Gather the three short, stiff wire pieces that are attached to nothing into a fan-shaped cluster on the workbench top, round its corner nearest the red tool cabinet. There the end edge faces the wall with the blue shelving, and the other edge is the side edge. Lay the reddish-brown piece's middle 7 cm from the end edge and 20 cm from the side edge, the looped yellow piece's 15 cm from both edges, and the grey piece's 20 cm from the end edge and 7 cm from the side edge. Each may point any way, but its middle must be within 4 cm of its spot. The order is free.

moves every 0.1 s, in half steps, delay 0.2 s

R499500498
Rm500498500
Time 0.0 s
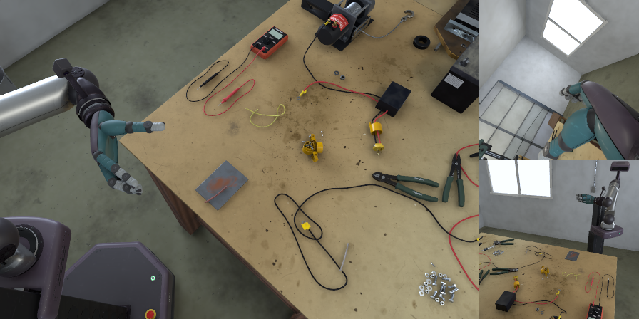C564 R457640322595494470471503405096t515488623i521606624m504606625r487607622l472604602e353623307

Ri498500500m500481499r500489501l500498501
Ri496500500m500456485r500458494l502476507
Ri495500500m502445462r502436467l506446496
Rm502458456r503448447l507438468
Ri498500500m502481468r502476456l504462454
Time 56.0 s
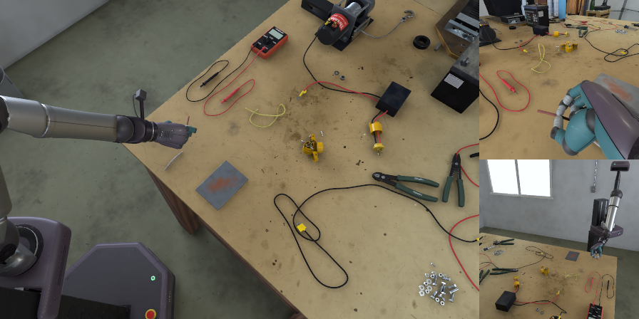C564 R452747402520580556596496472000t518538606i519552608m506545562r490543556l478542551e375639343

R464554572492478506500
R477556543t500504498
R489550520
R496534506
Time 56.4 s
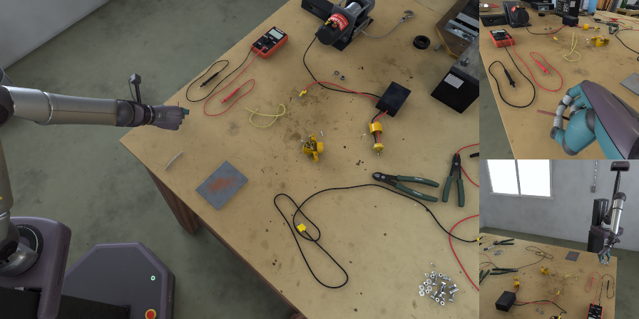C564 R443754420506585552600499491000t518538606i520553608m506545562r490543556l478542551e374645353

R498522501500498500500t500503498i500497498
R499508498t500501499i500499499
Rt500499500i500501500
Rt500497500i500503500
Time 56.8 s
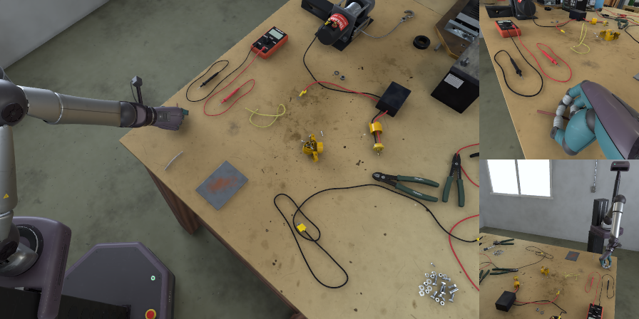C564 R442760422504586551600499493000t518538606i520552608m506545562r490543556l478542551e377648354

Rt500494500i500506500
Rt500492501i499511500m500499505r500500503l500499502
Rt500495501m500498507r500499504l500498505
Ri498506500m500499508r500498507l500499504
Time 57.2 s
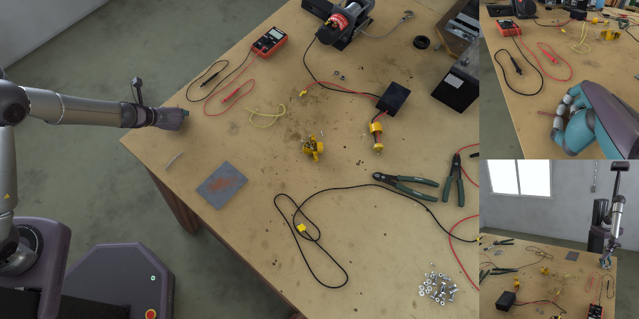C564 R442760422504586551600499493000t518535606i519555608m506545562r490543556l478542551e377648354

Rm500500506
R499496498t499496500i499504500m500500505r500500503l500500502
R499484498499500498500r500500502
R499468498498498494500i500502500r500500502
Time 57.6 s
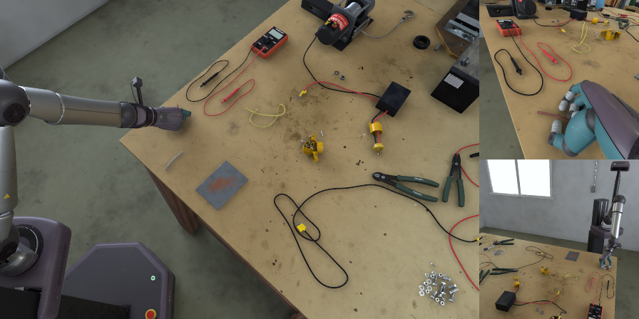C564 R442760422504586551600499493009t518530607i518564608m506544571r490541563l478540556e377648354

R501450497495494485500m500500501l501500502
R504438498493490475500
R510428498492486466500r500499501
R517424499488484462500l500499501
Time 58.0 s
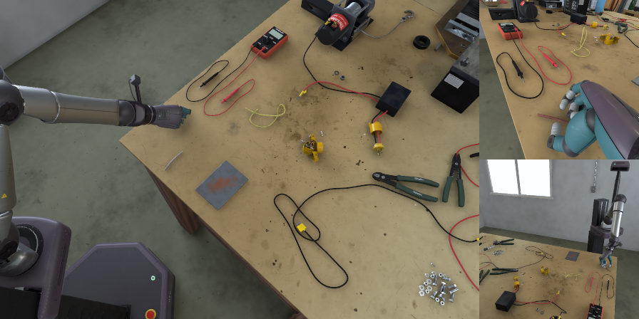C564 R443755422507586550600494495014t517526607i517567608m506543574r490541565l478540558e373645353

R530422498486484458500
R541428500483486455500
R555436500483486455500
R563448499481488456500
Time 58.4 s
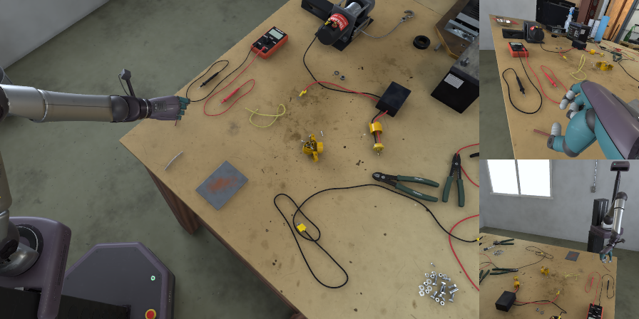C564 R446743422521586546596474505014t517526607i517567608m506543574r490540566l478539559e369642351

R572460500477488458500
R578470499475490458500
R582480499470490461500
R587488500467490464500
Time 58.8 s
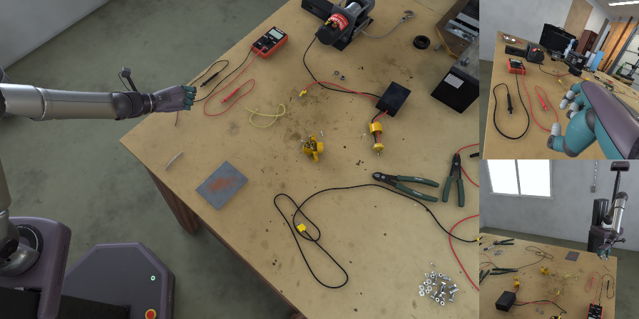C564 R457735422539584538587452515014t517526607i517567608m506543574r490540566l478539559e370644353

R589492499464490468500
R591494500459490472500
R591496500457490477500e527544532
R591496500455490482500
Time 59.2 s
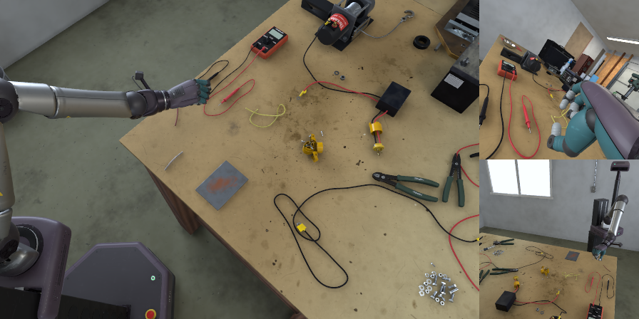C564 R472733422554580526575441530014t517526607i517567608m506543574r490540566l478539559e373650359

R591498498453490488500
R588498497453490492500
R586498498453488496500
R587496500454488500500
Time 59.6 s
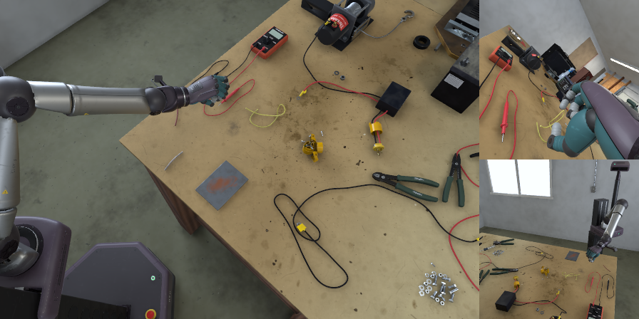C564 R488733421561579508567444549014t517526607i517567608m506543574r490540566l478539559e377658365

R584494503453486503500
R582494508454482505500
R580494509454482505500
R586498502457482506500
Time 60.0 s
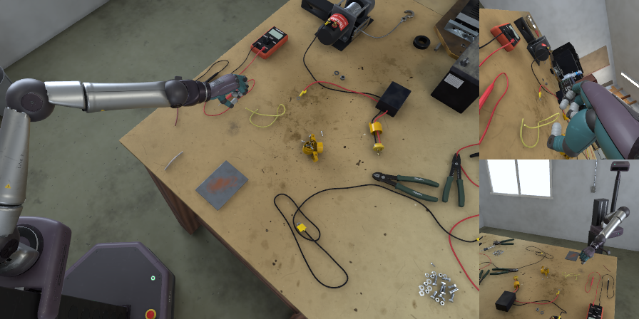C564 R502733420560579492563459566014t517526607i517567608m506543574r490540566l478539559e378677375

R584504498464486507500
R579508496474490505500
R564512496485494505500
R547514497
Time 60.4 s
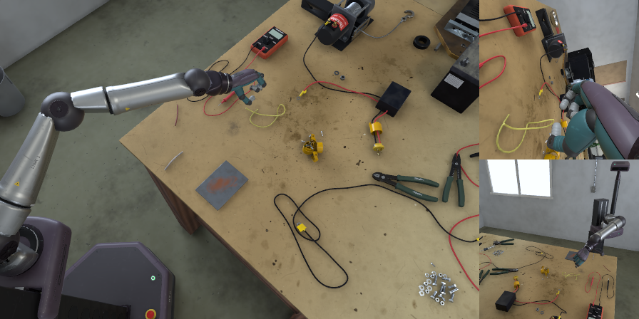C564 R516733422559578479557478579014t517526607i517567608m506543574r490540566l478539559e393691373

R527510497498498501500
hold
hold
hold
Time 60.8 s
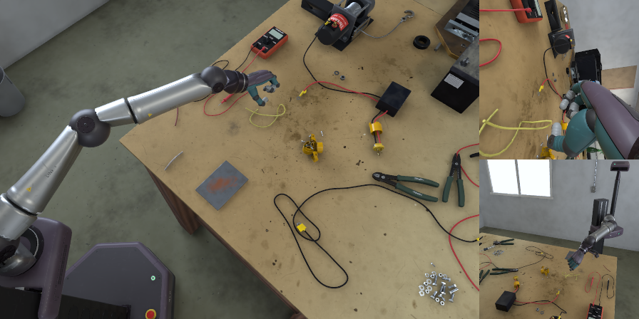C564 R524736421558578476556483581014t517526607i517567608m506543574r490540566l478539559e402696368

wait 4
R497496497
hold
hold
hold
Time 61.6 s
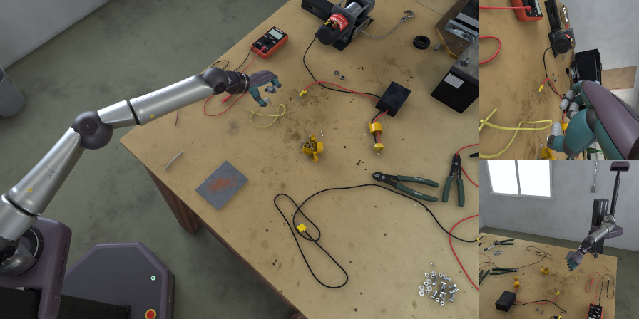C564 R524736421559578476556483581014t517526607i517567608m506543574r490540566l478539559e402697368

R510506493502500495500
R525518487502502490500
R541534480503502488500
R550544479503504488500
R545544478502502490500
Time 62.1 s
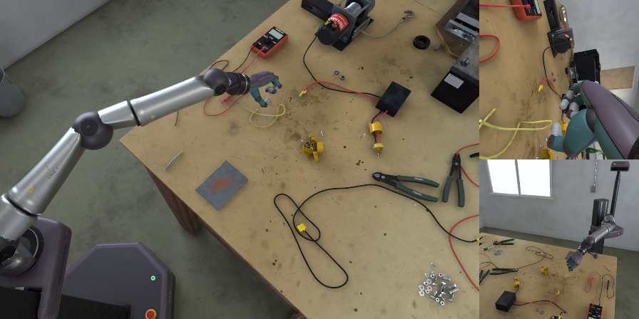C564 R526737421561576477555480581014t517526607i517567608m506543574r490540566l478539559e404699367

R534536483
R519522489
hold
hold
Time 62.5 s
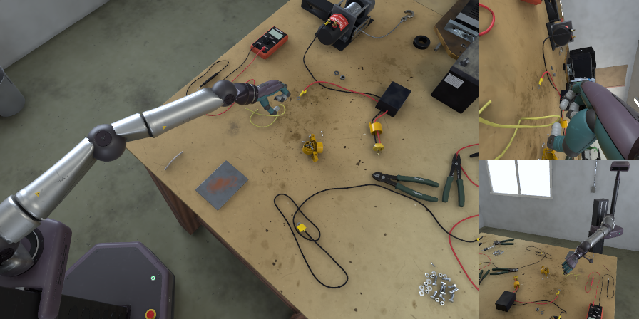C564 R534744418564573477555477580014t517526607i517567608m506543574r490540566l478539559e411707361

Rt500505500i500495500
hold
Ri500495500
Ri501495500
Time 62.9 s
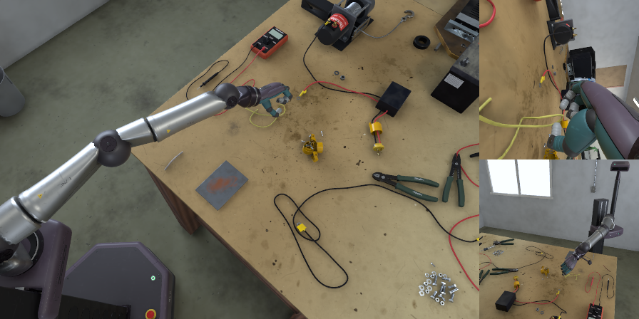C564 R535745418564573477555477580011t517528607i517565608m506543574r490540566l478539559e412708360

Rt500501500i501495500
Rt500502500i500495500
Rt500503500i500495500
Rt500504500i500495500
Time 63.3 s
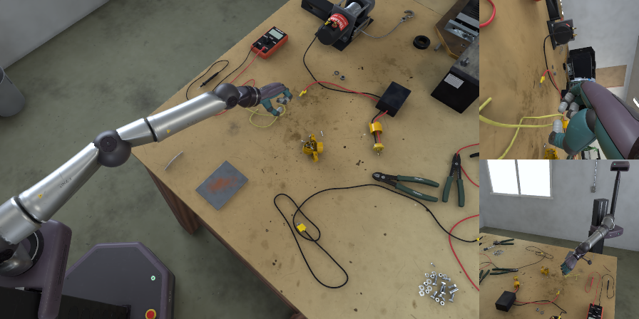C564 R535745418564573477555477580005t517531607i518559608m506543574r490540566l478539559e412708360

Rt500504500i501495500
Ri500495499
Rt500503499i500497499
Rt500503499
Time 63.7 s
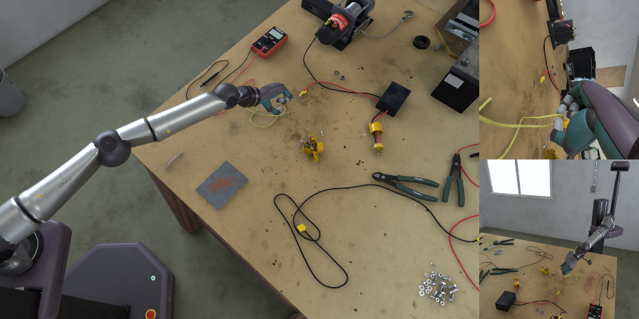C564 R535745418564573477555477580000t517536607i519554608m506543574r490540566l478539559e412708360

Rt500504500i500499500
Rt500504500
Rt500504500
Rt500500499i500498499
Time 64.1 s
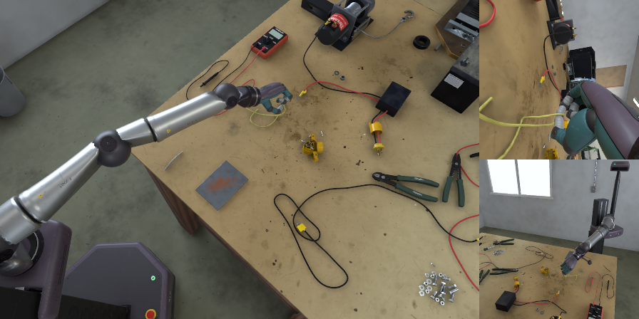C564 R535745418564573477555477580000t517539607i519552608m506543574r490540566l478539559e412708360

Rt501502498i501496497m500500498r500501498l501501499
Rt501504497i501494496m500500497r500500497l501500497
Rt501505497m500500497
Ri501494496m500500497r500500497l501500497
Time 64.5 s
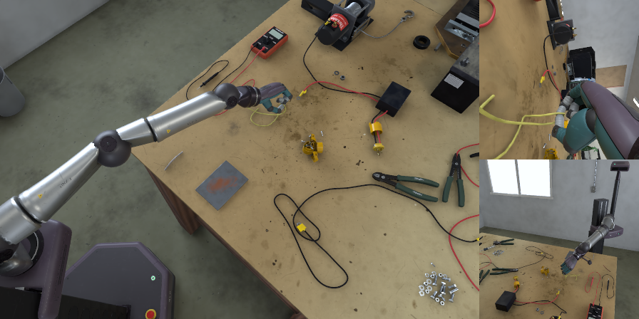C564 R535745418564573477555477580000t517540606i519551608m506543573r490540565l479539559e412708360

Rt501506497m500500497r500500497
Rm500500497l501501498
Rm500500497r500500497l500500498
Rm500500497l500500498
Rm500500497r500501497l500500498
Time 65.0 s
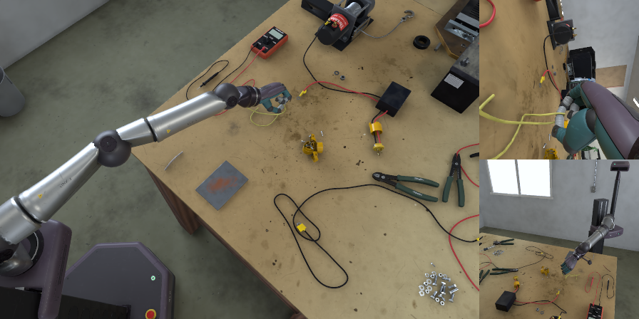C564 R535745418564573477555477580000t517540606i519550607m507543567r490540560l479540554e412708360

R498496496m500500497l500501498
R498490496
R498482496m500501498r499501498
R497468497i501494497l500501499
R497456497m500501499r499501499
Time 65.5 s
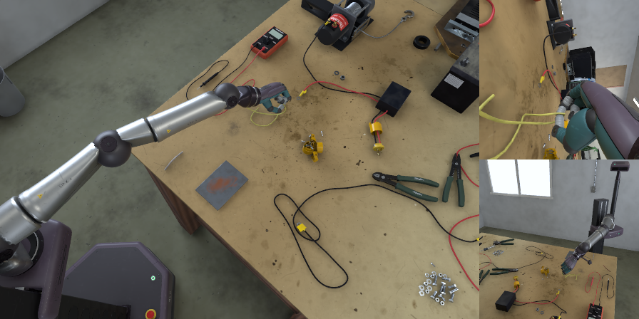C564 R535744418564573477555477580000t517540606i519550607m507544564r490541557l479540552e412707360

R497446497r500502499
R497442497
R497454497
R497470497
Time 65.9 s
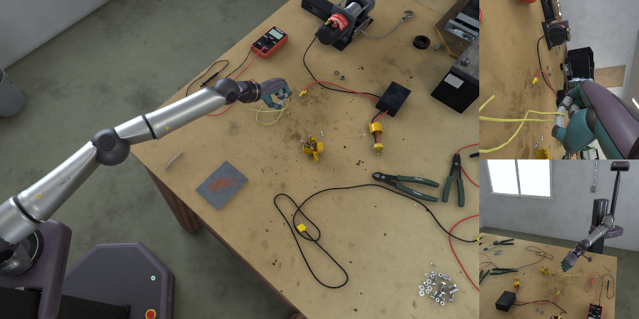C564 R535737418564573477555477580000t517540606i519550607m507545563r490543556l478541551e412704359

Ri501495497
hold
hold
hold
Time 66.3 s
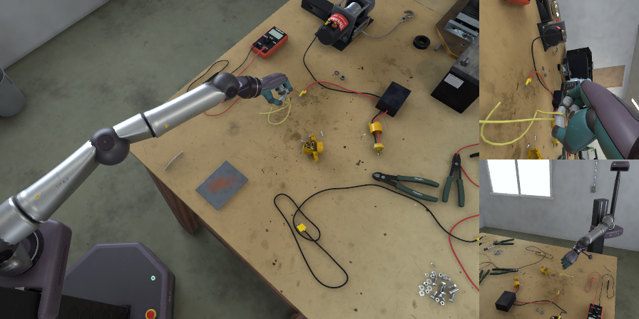C564 R535733418564573477555477580000t517540606i519550607m507545563r490543556l478541551e413702359

R494480496
R489464494
R471452493500498500500e451454543
R453452488e423436559
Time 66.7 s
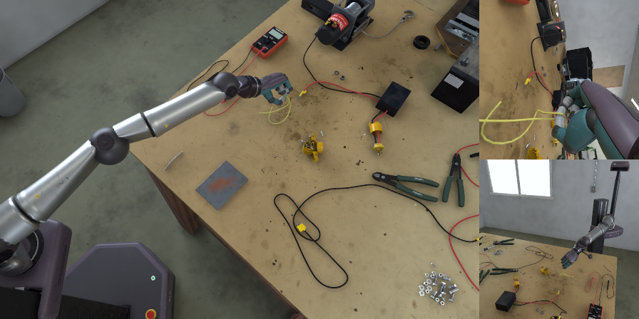C564 R535732418564573477555477580000t517540606i519550607m507545563r490543556l478541551e413702359

R432456484500496500500e400416565
R409466476500496500500
R387478470500494500500
R368490466500494500500
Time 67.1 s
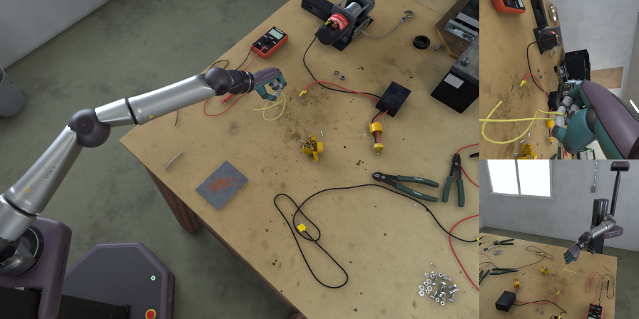C564 R526724416565573479554476581000t517540606i519550607m507545563r490543556l478541551e397688369

R356498464499492503500
R349504463499492503500
R349506463497492503500
R347506464496492502500
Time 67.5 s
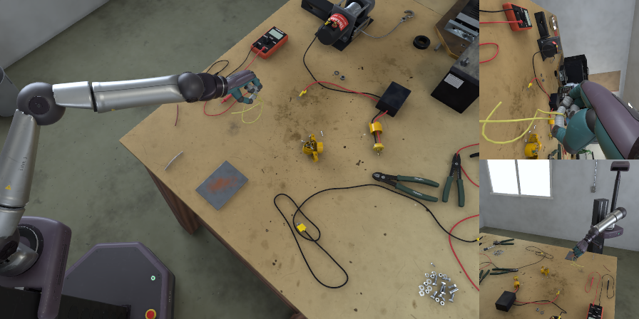C564 R508722411566573482551475583000t517540606i519550607m507545563r490543556l478541551e383670369

R348502465496490502500e469378374
R348498465498490501500e468398381
R350496465500490500500e456420399
R352498466500490500500e446436416
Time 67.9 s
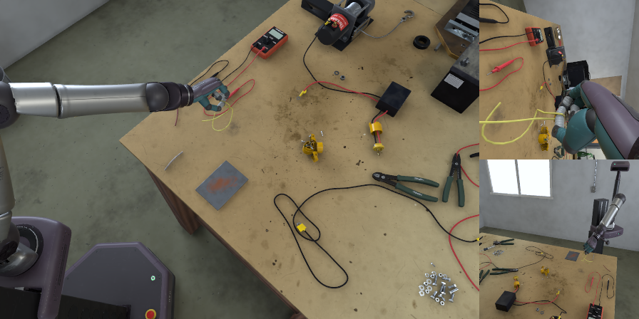C564 R481723405566573484546476585000t517540606i519550607m507545563r490543556l478541551e374641347

R355504467500492500500e443448429
R366518466500492500500e452462444
R386538469500494500500e470476465
R445564489
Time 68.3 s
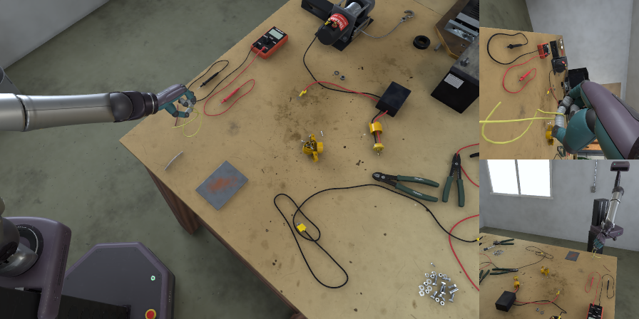C564 R457724400567573488542476588000t517540606i519550607m507545563r490543556l478541551e366632334

R508582509
R552586525
R565578531
R559558525
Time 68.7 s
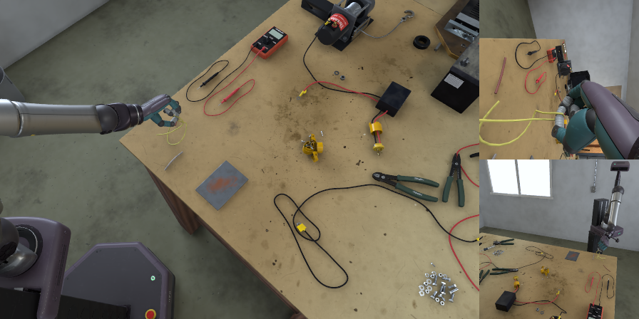C564 R453735400568573489540477588000t517540606i519550607m507545563r490543556l478541551e370635339

R543542519i501494496
R526526510
R513516505t501505498i501498498m500500502r500499502l500499501
Rt500501499i500500499m500500504r500497503l501498503
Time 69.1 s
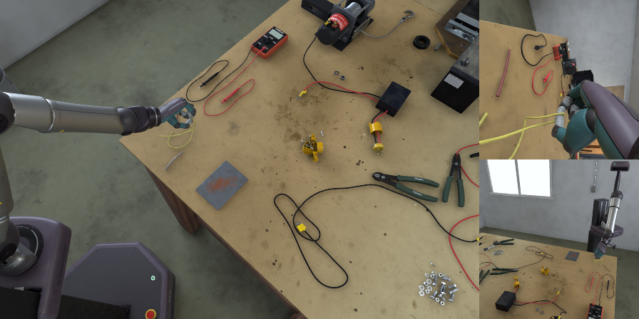C564 R461744404567573488541477588000t517540606i519550607m507545563r490543556l478541551e378641346

Rt500494500i499508500m500499504r500498506l500498505
Rt499481500i498519500m500499508r500499504l500499503
Rt499483500i497521500l500500502
Rt500487501i498514500m499500506r500500502l501500502
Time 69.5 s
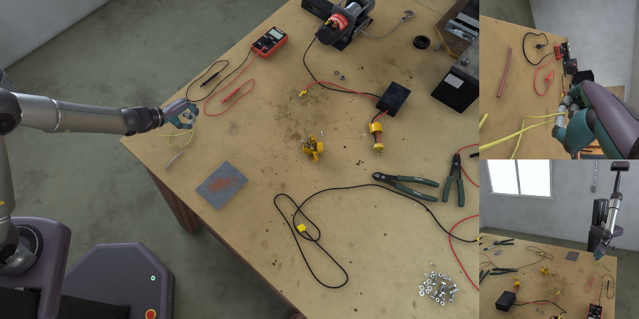C564 R462745404567573489540477588000t517538606i519554607m507544567r490541560l478539555e378642346

Rt500496500i499504500
Rt500499500r500500502
Rt500501500r500500502l500500502
R497496497r500500502
R488486498r500500502l500500502
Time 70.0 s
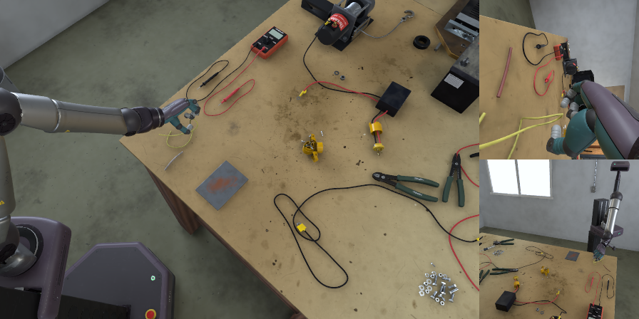C564 R462745404567573489540476588019t517523606i517571607m506544574r490541564l479539557e379642346

R477472501
R463452505
R453434507
R447412508e429456461
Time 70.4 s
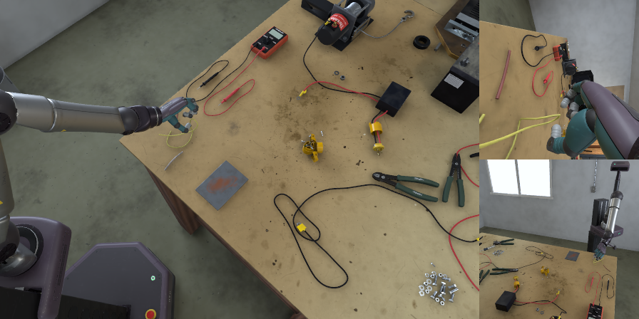C564 R459741405567573489540476588019t517523607i517571607m506544574r490541565l479539559e375640345

R449398507
R452398505
R460408504
R471426504
